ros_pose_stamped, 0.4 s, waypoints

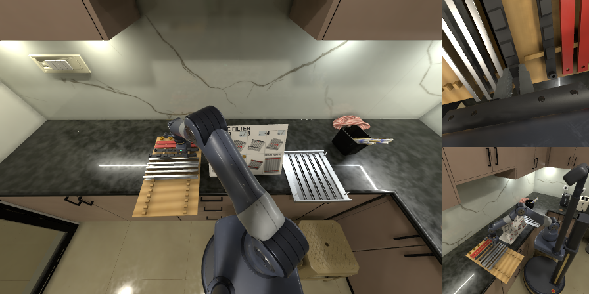R 527 363 78, 0 0 -100, 100 3 0, 15. Base. Head 0 52. Camera 18 155 786, 62 0 -78, 0 -100 0
pose: {position: {x: 0.5265, y: 0.3630, z: 0.0778}, orientation: {x: -0.695, y: -0.719, z: -0.001, w: 0.001}}
gripper: {position: 0.0149}
base: {forward: 0.0000, left: 0.0000, turn_left: 0.000}
head: {pan: 0.000, tilt: 0.899}

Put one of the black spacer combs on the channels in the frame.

pose: {position: {x: 0.4347, y: 0.3443, z: 0.1143}, orientation: {x: -0.698, y: -0.716, z: 0.002, w: -0.001}}
gripper: {position: 0.0000}
base: {forward: 0.0001, left: -0.0004, turn_left: 0.000}
head: {pan: -0.007, tilt: 0.883}
